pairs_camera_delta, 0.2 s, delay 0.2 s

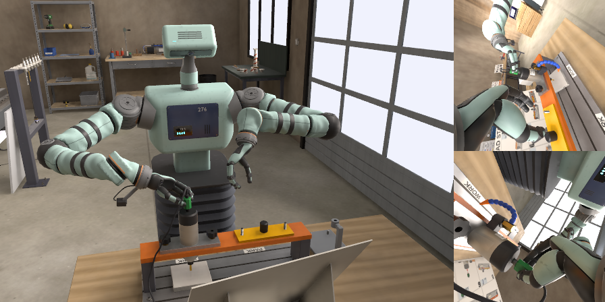R -111 136 1015, 77 56 -29, 47 -19 86, 14, tips 13 26 104, 16 52 105, 4 52 104. L 48 95 1134, 30 95 2, 73 -24 64, 40, tips 13 -13 104, 18 -66 105, 3 -66 105. Base. Camera 1561, -1 -94 -34

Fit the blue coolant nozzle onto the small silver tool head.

R: position x=-1 y=+12 z=+3 rotation rx=+3.0 ry=+0.8 rz=-2.5 grip=-14 thumb thumb_x=+3 thumb_y=+29 thumb_z=-13 index index_x=+1 index_y=-22 index_z=-10 middle middle_x=+0 middle_y=-7 middle_z=-3 | L: position x=+0 y=+0 z=+0 grip=-1 thumb thumb_x=+0 thumb_y=+0 thumb_z=+0 middle middle_x=+0 middle_y=+0 middle_z=+0 | base forward=+0 left=+0 turn_left=+0.0
